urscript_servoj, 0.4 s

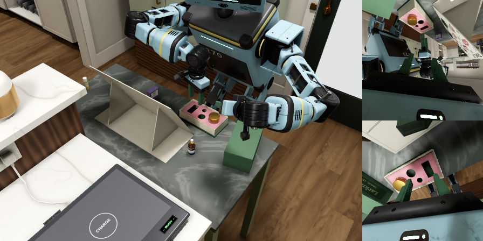R joints 134 6 -96 107 -79 82 -67, 378 53 116, 1 1 -100, -23 -97 -1, 54. L joints 115 56 -67 84 144 -101 86, 475 255 260, -40 -74 -53, 75 -60 27, 45. Torso joints 355. Base. Camera 1226 692 1022, -54 -46 -70, -65 76 0
servoj([2.3362, 0.0963, -1.6678, 1.8609, -1.3778, 1.4319, -1.1714]) # right
rq_move(130) # right
servoj([2.0148, 0.9773, -1.1716, 1.4600, 2.5192, -1.7678, 1.4949]) # left
rq_move(151) # left
set_torso([0.355])
set_base([0.000, 0.000, 0.0000])

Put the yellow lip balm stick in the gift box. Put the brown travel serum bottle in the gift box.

servoj([2.3586, 0.3521, -1.6909, 2.0502, -1.3726, 1.4352, -1.2115]) # right
rq_move(142) # right
servoj([2.0219, 0.9185, -1.1547, 1.4386, 2.4038, -1.8513, 1.2268]) # left
